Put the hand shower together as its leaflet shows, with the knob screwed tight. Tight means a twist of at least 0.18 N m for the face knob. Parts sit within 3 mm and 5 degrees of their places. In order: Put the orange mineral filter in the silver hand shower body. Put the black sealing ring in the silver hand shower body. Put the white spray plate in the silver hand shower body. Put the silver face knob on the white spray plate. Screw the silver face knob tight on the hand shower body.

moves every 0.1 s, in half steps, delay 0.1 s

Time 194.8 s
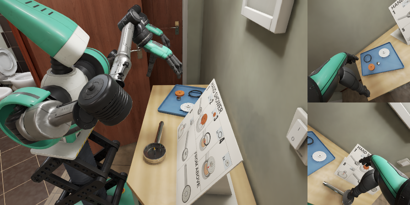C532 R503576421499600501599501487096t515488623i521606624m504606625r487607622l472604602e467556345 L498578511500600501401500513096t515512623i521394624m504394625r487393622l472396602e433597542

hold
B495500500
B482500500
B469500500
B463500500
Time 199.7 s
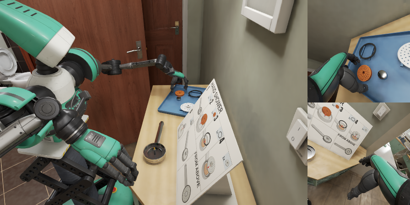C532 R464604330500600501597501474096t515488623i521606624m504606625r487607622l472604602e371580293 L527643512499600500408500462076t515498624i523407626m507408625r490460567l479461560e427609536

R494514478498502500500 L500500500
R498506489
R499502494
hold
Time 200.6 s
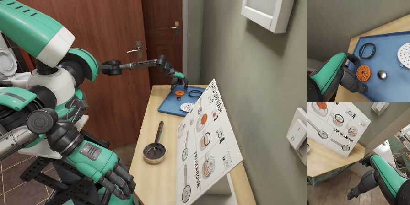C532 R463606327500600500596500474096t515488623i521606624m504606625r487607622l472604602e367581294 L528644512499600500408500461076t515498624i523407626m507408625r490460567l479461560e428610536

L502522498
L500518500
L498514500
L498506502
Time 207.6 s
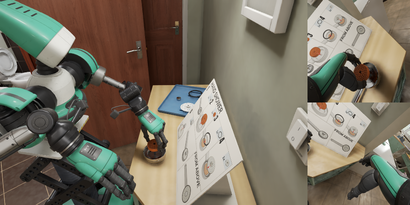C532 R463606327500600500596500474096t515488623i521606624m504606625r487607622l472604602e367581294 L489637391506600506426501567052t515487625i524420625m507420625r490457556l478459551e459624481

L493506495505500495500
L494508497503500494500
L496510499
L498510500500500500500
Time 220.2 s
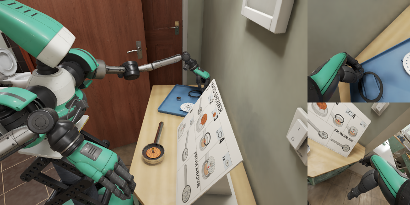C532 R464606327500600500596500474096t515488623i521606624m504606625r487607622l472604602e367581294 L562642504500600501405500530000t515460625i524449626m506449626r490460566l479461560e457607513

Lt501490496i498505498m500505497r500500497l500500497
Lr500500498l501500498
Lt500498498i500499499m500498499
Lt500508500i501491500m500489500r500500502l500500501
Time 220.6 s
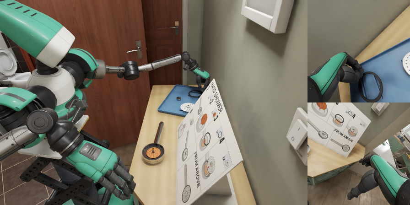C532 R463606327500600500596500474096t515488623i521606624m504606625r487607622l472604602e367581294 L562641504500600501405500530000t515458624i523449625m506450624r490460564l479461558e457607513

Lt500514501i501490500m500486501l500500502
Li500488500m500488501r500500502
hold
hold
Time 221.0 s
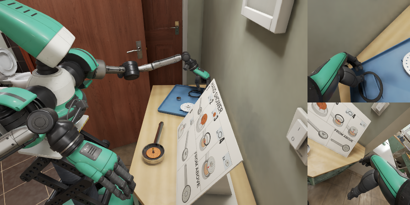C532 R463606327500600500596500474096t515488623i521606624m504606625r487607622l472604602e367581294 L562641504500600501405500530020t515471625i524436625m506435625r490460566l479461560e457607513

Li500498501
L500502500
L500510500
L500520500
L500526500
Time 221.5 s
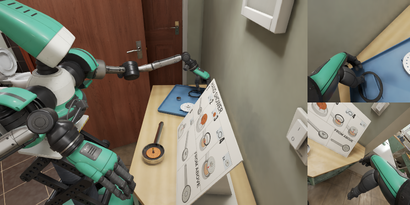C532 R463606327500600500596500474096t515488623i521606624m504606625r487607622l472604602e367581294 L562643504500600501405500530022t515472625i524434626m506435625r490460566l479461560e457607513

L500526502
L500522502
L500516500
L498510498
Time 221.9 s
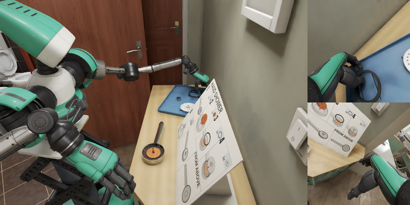C532 R463606327500600500596500474096t515488623i521606624m504606625r487607622l472604602e367581294 L562648504500600501405500530022t515472625i524434626m506435625r490460566l479461560e457609513

hold
hold
L500502500
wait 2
Lt500495500i500505500m500504500
Lt500494500i500506500m500505500
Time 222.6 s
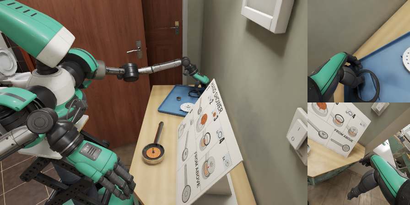C532 R463606327500600500596500474096t515488623i521606624m504606625r487607622l472604602e367581294 L561649504500600501405500530022t515472625i524435626m506435625r490460566l479461560e456609513

Li500507500m500505500
Lt500494500i500507500m500505500
Lt500494500i500507500m500505500
Lt500494499i500507499m500505500
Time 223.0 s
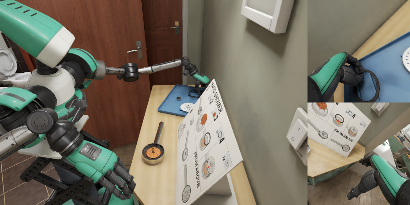C532 R463606327500600500596500474096t515488623i521606624m504606625r487607622l472604602e367581294 L561649504500600501405500530008t515466625i524443626m506441625r490460566l479461560e456609513

L500500502t500494499m500505500
L500494502t500498499i499502499m500505500
L500486502t500495499i499503499m500501499
L498474500t501490497i498505499m500502498r500500498l500500498
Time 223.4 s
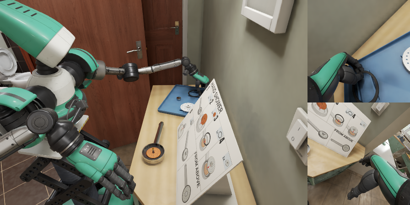C532 R463606327500600500596500474096t515488623i521606624m504606625r487607622l472604602e367581294 L561648504500600501405500530003t515464625i524447626m507446626r490460566l479461560e456609513

L498470498t502486495i498507498m499504497r500500497l501500497
L498472500
L500478500i498508497m499506497r500500497l501499497
L500486500t501488496r500500497
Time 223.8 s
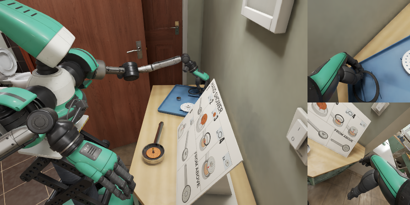C532 R463606327500600500596500474096t515488623i521606624m504606625r487607622l472604602e367581294 L561643504500600501405500530001t515462624i524447626m506445625r490460563l479461557e457607514

L500492500l500500498
Lm500505498r500499497l500500498
L500498500
Lr500499497l500499498
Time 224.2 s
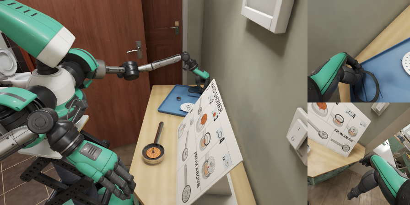C532 R463606327500600500596500474096t515488623i521606624m504606625r487607622l472604602e367581294 L561641504500600501405500530001t514462624i524448626m506445625r490460559l479460554e457607514

hold
L499496496
L490484486r500499499l500499498
L479470474500504498500
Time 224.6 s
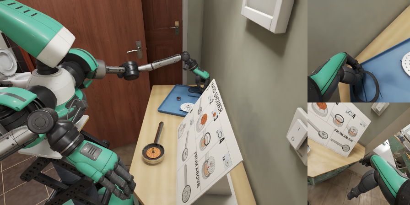C532 R464606327500600500596500474096t515488623i521606624m504606625r487607622l472604602e367581294 L561640503500600501405500530001t514462624i524448626m506445625r490459557l478459552e456607514

L467454459500506498500
L458448443498508498500r500499499
L448450429498508498500
L440458419498510498500
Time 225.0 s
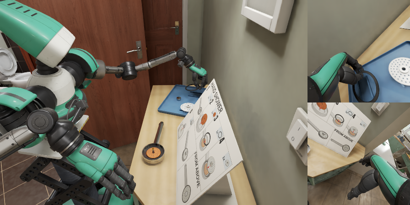C532 R463606327500600500596500474096t515488623i521606624m504606625r487607622l472604602e367581294 L552630492503600501406503535001t514462624i524448626m506445625r490458556l478458551e452609519

L437470413496510497500
L438482409496510497500
L440494409498510500500
L440500407498510500500
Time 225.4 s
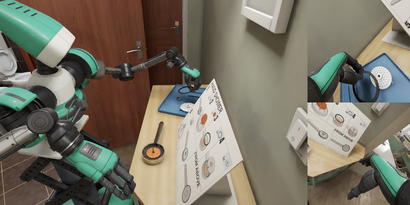C532 R463606327500600500596500474096t515488623i521606624m504606625r487607622l472604602e367581294 L539626473506600499409505541001t514462624i524448626m506445625r490457556l478458551e447612521

L441504403496510497500
L439506403496510497500
L441504401498510498500
L444502400498510498500
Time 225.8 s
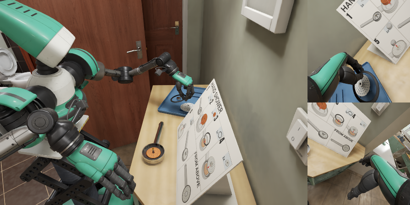C532 R463606327500600500596500474096t515488623i521606624m504606625r487607622l472604602e367581294 L526627453508600497412508547001t514462624i524448626m506445625r490457556l478458551e447617519

L450500401496510497500
L451500403496510497500
L449498403498510498500
L448494400498510498500
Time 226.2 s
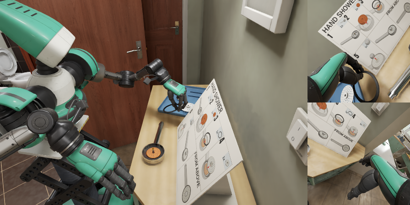C532 R463606327500600500596500474096t515488623i521606624m504606625r487607622l472604602e367581294 L516627432510599495416511553001t514462624i524448626m506445625r490457556l478458551e450621511

L448496399498510498500
L452496399498510498500
L458498400496510497500
L462500399497510495500
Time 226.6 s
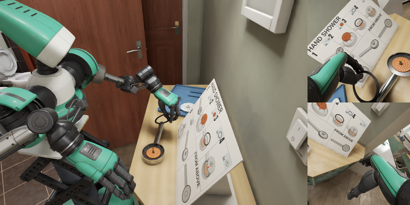C532 R463606327500600500596500474096t515488623i521606624m504606625r487607622l472604602e367581294 L505626410511599493420513559001t514462624i524448626m506445625r490457556l478458551e455624498

L463504397499510496500
L460506401499510496500
L464508412496508497500
L471512429496506497500
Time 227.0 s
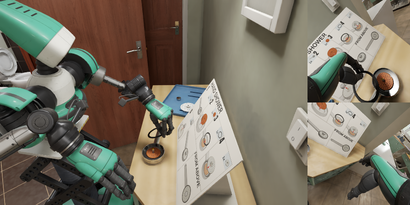C532 R463606327500600500596500474096t515488623i521606624m504606625r487607622l472604602e367581294 L497628390513599491425516564000t514462624i524448626m506446625r490457556l478458551e458625483

L479518451498506498500
L488520469
L493518484
L497512495
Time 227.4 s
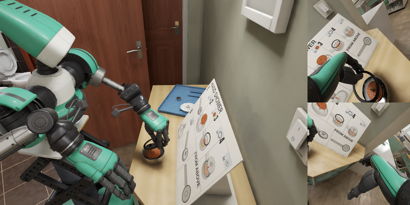C532 R463606327500600500596500474096t515488623i521606624m504606625r487607622l472604602e367581294 L494631382514599490427517566000t514462624i523448626m506446625r490457556l478458551e458627478

L498506500
hold
hold
L500508500511500508500
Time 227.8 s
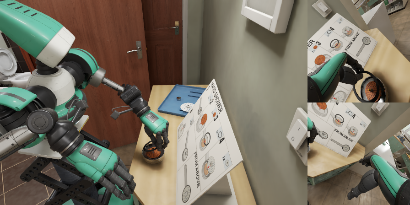C532 R463606327500600500596500474096t515488623i521606624m504606625r487607622l472604602e367581294 L494632382514598490427517566000t514462624i523448626m506446625r490457556l478458551e458627478

L500518500521500516500
L498524498516500513500
L498526500507500505500
L498526502
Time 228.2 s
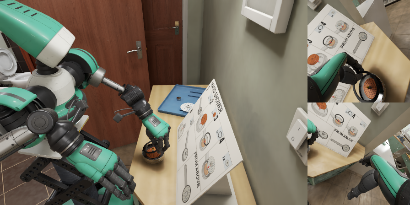C532 R464606327500600500596500474096t515488623i521606624m504606625r487607622l472604602e367581294 L493637382506600501426504567000t514462624i523448626m506446625r490457556l478458551e459626474

L501526504
L502522502
L500518500
L498512500
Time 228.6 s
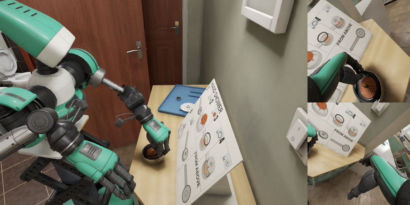C532 R463606327500600500596500474096t515488623i521606624m504606625r487607622l472604602e367581294 L494642382506600501426504567000t514462624i523448626m506446625r490457556l478458551e457627476

L496510501502500502500
L498510502505500507500
L500512500508500510500
L503512496512500512500
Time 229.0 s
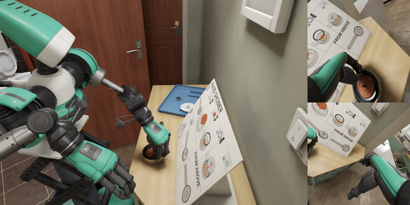C532 R463606327500600500596500474096t515488623i521606624m504606625r487607622l472604602e367581294 L493644382502600504426499567000t514462624i523448626m506446625r490457556l478458551e457627474

L501516496512500512500
L500518498508500510500
hold
Lt503488496i500503498
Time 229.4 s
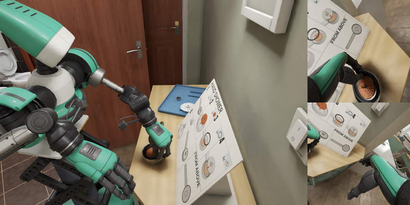C532 R463606327500600500596500474096t515488623i521606624m504606625r487607622l472604602e367581294 L493644382497600508426492567000t514463624i523451625m506447624r490457556l478458551e459625471

hold
hold
hold
L500500500500500500500
hold
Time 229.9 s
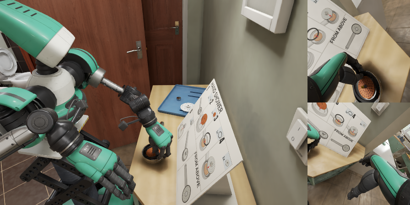C532 R463606327500600500596500474096t515488623i521606624m504606625r487607622l472604602e367581294 L493644382497600509426492567000t514463624i524450624m506448623r490457556l478458551e459625471

Lt503487496i499504499m500502499
Lt501491497m500502499
hold
Lt501493498i498504499
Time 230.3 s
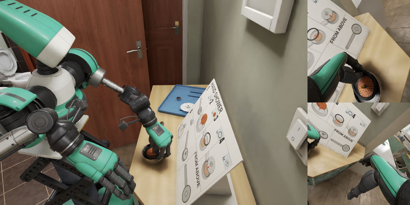C532 R463606327500600500596500474096t515488623i521606624m504606625r487607622l472604602e367581294 L494644382497600508426492567000t515457623i524450625m506448624r490457556l478458551e459626471

Lt501499499i499499499m500498500r500501502l500500502
Lt500507501i500491501m500492501r500502506l501501503
Lt500511501i502487501m500490501l500501505
Li500490501m501490503l500501504
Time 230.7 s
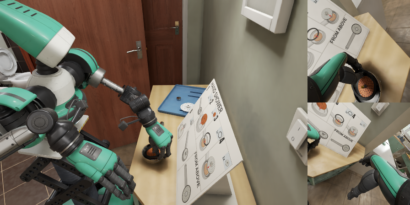C532 R463606327500600500596500474096t515488623i521606624m504606625r487607622l472604602e367581294 L493644382497600509426492567005t515463624i524442625m506443624r490459561l478459554e459626471

Lt500506501r500500502
Lm500498501r500500502l500500502
Lm500500499r500500502
Lm500501499r500500502l500500502
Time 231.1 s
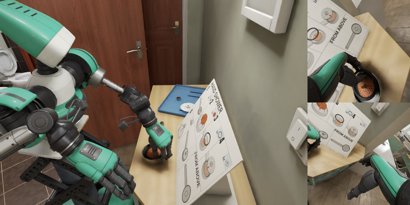C532 R463606327500600500596500474096t515488623i521606624m504606625r487607622l472604602e367581294 L494644382497600509426492567017t515469624i523437626m506437626r490460564l478460557e459626471

L499496504502500500500r500500502
L499490506r500500502l501501502
L499476504500500500500
L503460507496500499500
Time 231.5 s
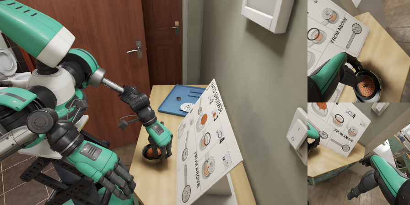C532 R463606327500600500596500474096t515488623i521606624m504606625r487607622l472604602e367581294 L493642383497600509426491567016t515469625i523437626m507438625r490460566l479461559e459625471

L508450520493500497500e519472526
L512452533493500497500e520470545
L515464541493500497500
L515478539493500497500
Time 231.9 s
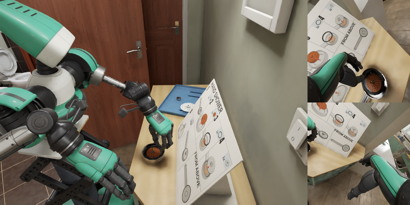C532 R463606327500600500596500474096t515488623i521606624m504606625r487607622l472604602e367581294 L496633388499600504426497567016t515469625i523437626m507438625r490460566l479461560e462620478

L513490529494500497500
L509496518
L504498509498500500500
L501498504
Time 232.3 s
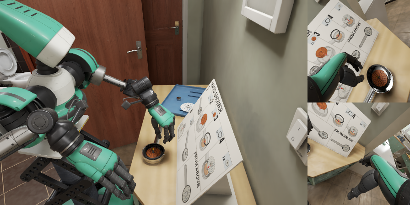C532 R463606327500600500596500474096t515488623i521606624m504606625r487607622l472604602e367581294 L498631392501600501426500567016t515469625i523437626m507438625r490460566l479461560e461621482

hold
hold
L496504489
L492508476
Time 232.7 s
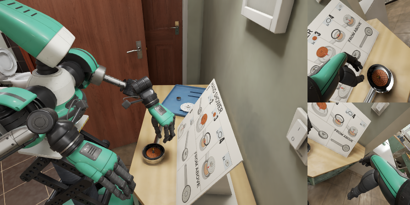C532 R463606327500600500596500474096t515488623i521606624m504606625r487607622l472604602e367581294 L498631392501600501426500567016t515469625i523437626m507438625r490460566l479461560e461621482

L488516467
L486522465
L490534470
L492540476
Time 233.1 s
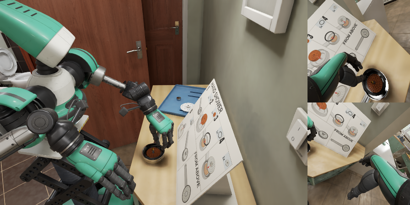C532 R463606327500600500596500474096t515488623i521606624m504606625r487607622l472604602e367581294 L495636385501600501426500567016t515469625i523437626m507438625r490460566l479461560e461623477

L497538485
L500530492
L501520496
L498510500
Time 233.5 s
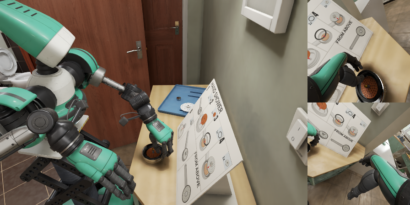C532 R463606327500600500596500474096t515488623i521606624m504606625r487607622l472604602e367581294 L495643383501600501426500567016t515469625i523437626m507438625r490460566l479461560e459625477

L498504502
L497500504
L495498505
L493498505
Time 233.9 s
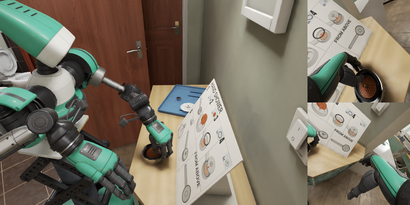C532 R463606327500600500596500474096t515488623i521606624m504606625r487607622l472604602e367581294 L494643383501600501426500567016t515469625i523437626m507438625r490460566l479461560e459626477

L493498505
L495498505
L495498505
L495498505
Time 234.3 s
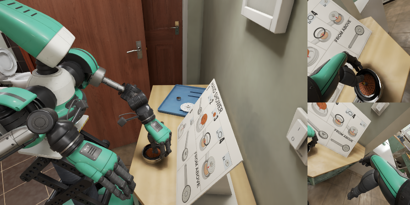C532 R463606327500600500596500474096t515488623i521606624m504606625r487607622l472604602e367581294 L493643384501600501426500567016t515469625i523437626m507438625r490460566l479461560e458626478

hold
hold
L500494498
L500486498
